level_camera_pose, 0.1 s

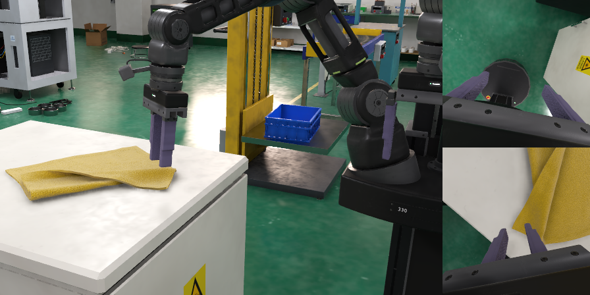R -119 356 977, -8 100 -5, -52 0 86, 36. L 350 286 808, 0 100 0, -91 0 42, 110. Camera 1347, 1 32 95, 100 -2 0
R470589494492600495448500586036 L587572452500600500409500542110

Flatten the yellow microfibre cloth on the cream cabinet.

R471595494492600494442500581036
